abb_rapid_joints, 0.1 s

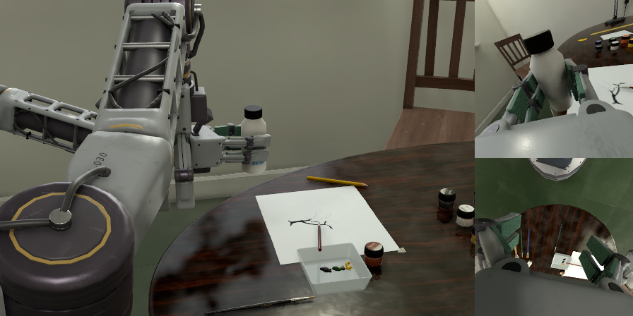R joints 82 10 -74 90 82 -105 82, 504 88 254, 0 0 -100, 7 100 0, 110. L joints 15 62 -36 101 -29 -44 -83, 691 486 119, 93 32 -18, 32 -95 0, 46. Torso joints 305. Camera 448 -745 695, 15 89 -44, 98 -18 -2
T_ROB_R: MoveAbsJ [82.0,9.9,-73.7,90.4,81.8,-104.9,82.1], vmax, fine, tool0;
T_ROB_R: g_MoveTo 109.5;
T_ROB_L: MoveAbsJ [14.9,62.0,-35.9,100.8,-28.7,-44.4,-83.1], vmax, fine, tool0;
T_ROB_L: g_MoveTo 46.3;
Set_torso [305.4];

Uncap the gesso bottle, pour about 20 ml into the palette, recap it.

T_ROB_R: MoveAbsJ [84.9,8.4,-77.4,86.4,83.8,-101.3,93.6], vmax, fine, tool0;
T_ROB_R: g_MoveTo 98.6;
T_ROB_L: MoveAbsJ [14.9,58.5,-37.4,104.6,-29.5,-52.0,-85.9], vmax, fine, tool0;
T_ROB_L: g_MoveTo 35.8;
Set_torso [307.4];
